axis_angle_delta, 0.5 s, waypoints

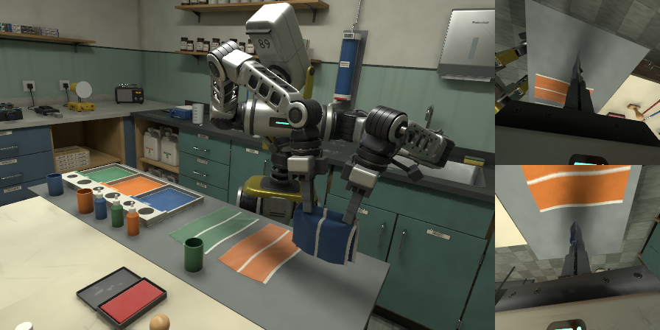R 477 70 165, 11 17 -98, -93 36 -4, 2. L 509 155 167, -1 -16 -99, 93 -36 5, 2. Base. Camera 1139 2 466, -94 -11 -31, -14 99 7

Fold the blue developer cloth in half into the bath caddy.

right position: 0.6 -7.7 0.7; rotation: -0.06 -0.41 0.91 16.9; gripper: 0.0
left position: -2.0 -7.0 0.9; rotation: -0.02 -0.40 0.91 17.0; gripper: 0.0
base: 0.0 0.0 0.0
